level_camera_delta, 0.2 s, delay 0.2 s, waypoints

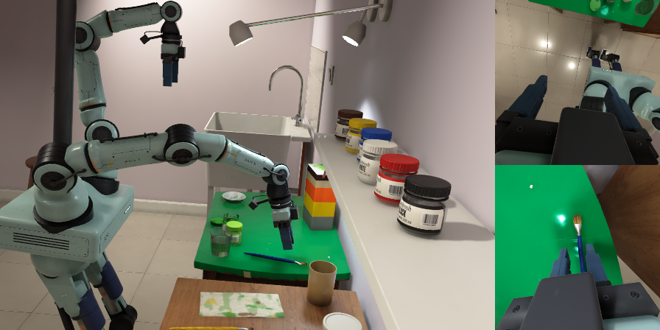R 165 634 1289, 25 97 -4, -19 1 -98, 28. L -248 208 1598, 0 100 0, -4 0 -100, 94. Camera 668, 2 29 96, 100 -6 0

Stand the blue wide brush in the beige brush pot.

R510540495506506498500 L500499500500500500500
